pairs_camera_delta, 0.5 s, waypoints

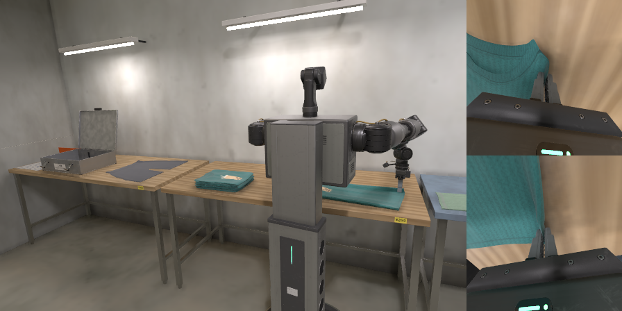R 934 195 1667, -2 99 11, 55 -8 83, 4. L 427 144 2014, -2 99 12, 56 -8 83, 5. Base. Camera 646, -6 -97 -23

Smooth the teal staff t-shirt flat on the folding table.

R: position x=+0 y=+0 z=+0 grip=+22 | L: position x=+0 y=+0 z=+0 grip=+21 | base forward=+0 left=+0 turn_left=+0.0
